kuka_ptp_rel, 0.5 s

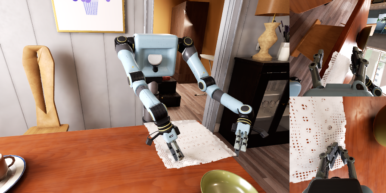R joints 57 -11 30 15 -62 -92, 707 -27 18, 33 38 -86, 93 2 37, 0. L joints 42 15 44 64 -56 -163, 711 264 13, 61 -55 -56, 42 -38 83, 80. Torso joints 407. Camera 1190 -276 527, -91 16 -38, 17 99 2

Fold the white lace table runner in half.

R: PTP_REL {A1 0.04, A2 0.00, A3 -0.09, A4 0.01, A5 0.04, A6 -0.01}
R: GRIP(0.1)
L: PTP_REL {A1 -3.68, A2 -1.49, A3 7.73, A4 -3.61, A5 -0.50, A6 5.37}
L: GRIP(45.4)
